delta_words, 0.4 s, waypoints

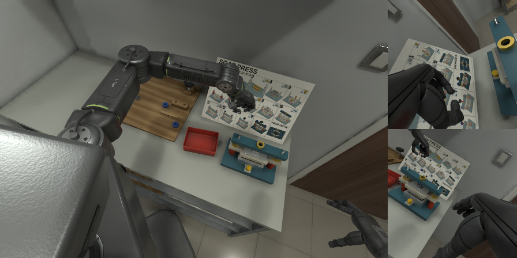R 377 504 51, -21 96 19, 31 -12 94, 81, tips 13 -10 103, 18 89 104, 3 90 105, -11 90 102, -24 88 86. L 215 558 457, -2 100 5, -99 -2 -14, 5, tips 14 -26 90, 15 -51 91, 5 -37 60, -9 -34 54, -18 -33 49. Base. Camera 753, 3 83 55, 100 -4 0

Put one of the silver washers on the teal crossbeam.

R left 2 up 1 away 2 tipaway 0t500500500 L left 10 away 9 cw 1 open 1t500500501i499498501m500500501r500500499l500500500 B500500500
